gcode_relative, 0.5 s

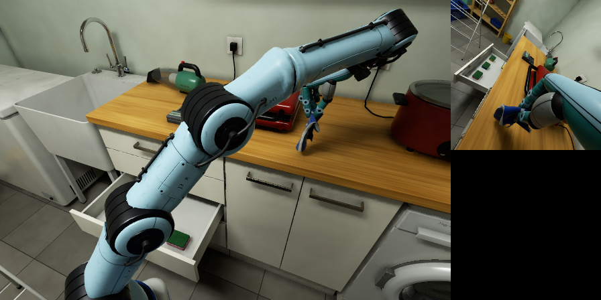R 422 -678 646, 6 -9 -99, 83 56 0, 0, tips 18 45 149, 26 62 150, 5 62 149, -15 57 144, -33 60 130. Camera -63 -197 1000, 73 -29 -62, -38 -92 -2

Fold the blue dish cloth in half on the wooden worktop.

G91 G1 X-9.8 Y-8.4 Z-0.4 A0.6 B0.3 C-13.6 S0.0
